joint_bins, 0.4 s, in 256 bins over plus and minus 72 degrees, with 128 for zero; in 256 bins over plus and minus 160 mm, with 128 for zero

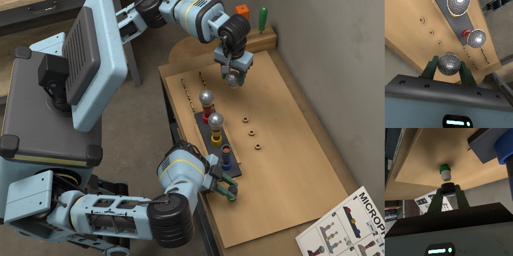R joints 137 24 -125 120 50 -85 127, 539 -167 80, 68 -31 -66, 40 92 -2, 30. L joints 135 22 -92 69 -76 100 -81, 593 146 236, 0 0 -100, -78 62 0, 50. Torso joints 405. Base. Camera 430 -739 1291, 1 56 -83, 99 -11 -6

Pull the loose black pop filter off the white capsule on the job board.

128 142 127 136 121 128 123 58 128 128 128 128 128 128 128 93 128 128 128 128
